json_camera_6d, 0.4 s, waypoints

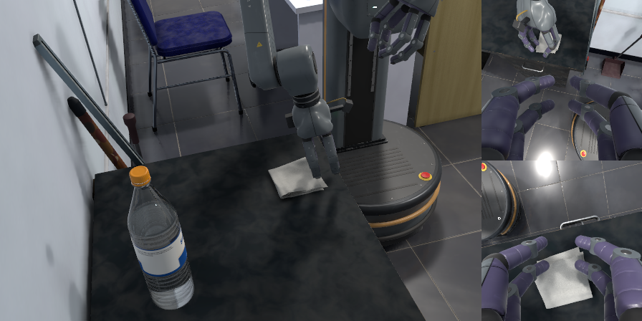R 200 4 1209, 30 76 58, 1 60 -80, 43, tips 22 -31 176, 22 31 176, -22 31 176, -22 -31 176. L 347 -264 1217, -45 82 35, -40 -54 75, 23, tips 22 21 176, 22 -21 176, -22 -21 176, -22 21 176. Camera 817, -10 -78 -62
{"right": {"position": [0.200, 0.004, 1.209], "rotation": [0.953, -0.246, -0.175, 0.009, 0.604, -0.797], "gripper": 0.043, "thumb": [0.022, -0.031, 0.176], "index": [0.022, 0.031, 0.176], "middle": [-0.022, 0.031, 0.176], "ring": [-0.022, -0.031, 0.176]}, "left": {"position": [0.347, -0.264, 1.217], "rotation": [-0.801, -0.197, -0.566, -0.396, -0.536, 0.746], "gripper": 0.023, "thumb": [0.022, 0.021, 0.176], "index": [0.022, -0.021, 0.176], "middle": [-0.022, -0.021, 0.176], "ring": [-0.022, 0.021, 0.176]}}

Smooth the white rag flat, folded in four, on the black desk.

{"right": {"position": [0.202, 0.018, 1.219], "rotation": [0.951, -0.246, -0.187, -0.001, 0.601, -0.799], "gripper": 0.043, "thumb": [0.022, -0.031, 0.176], "index": [0.022, 0.031, 0.176], "middle": [-0.022, 0.031, 0.176], "ring": [-0.022, -0.032, 0.176]}, "left": {"position": [0.346, -0.264, 1.217], "rotation": [-0.800, -0.197, -0.566, -0.396, -0.536, 0.746], "gripper": 0.023, "thumb": [0.022, 0.021, 0.176], "index": [0.022, -0.021, 0.176], "middle": [-0.022, -0.021, 0.176], "ring": [-0.022, 0.021, 0.176]}}
